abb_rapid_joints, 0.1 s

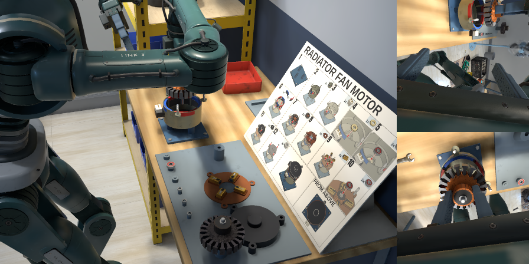R joints 88 11 -85 98 -91 95 -93, 395 30 163, 0 0 -100, -1 -100 0, 33. L joints 127 113 -131 134 -59 63 -172, 290 247 178, 19 -79 -59, -24 -62 75, 110. Torso joints 430. Base. Camera 139 -965 711, 24 78 -57, 96 -29 1
T_ROB_R: MoveAbsJ [87.8,10.8,-84.7,97.6,-91.4,95.2,-92.8], vmax, fine, tool0;
T_ROB_R: g_MoveTo 33.5;
T_ROB_L: MoveAbsJ [127.4,113.4,-131.3,134.0,-59.4,63.4,-172.4], vmax, fine, tool0;
T_ROB_L: g_MoveTo 110.0;
Set_torso [430.1];
Set_base [0.0,0.0,0.0];

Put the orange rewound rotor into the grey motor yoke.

T_ROB_R: MoveAbsJ [87.7,10.8,-84.8,97.6,-91.5,95.1,-92.8], vmax, fine, tool0;
T_ROB_R: g_MoveTo 16.6;
Set_base [-0.1,0.1,0.0];
